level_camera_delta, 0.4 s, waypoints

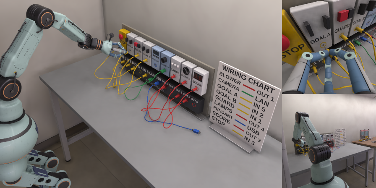R -111 857 1620, 90 40 19, -7 55 -83, 6, tips 0 -9 144, 11 3 145, -12 4 145. Base. Camera 1044, 0 59 81, 100 1 0

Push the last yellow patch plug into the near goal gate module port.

R503496504498503502494t500501500i493499497m507498497
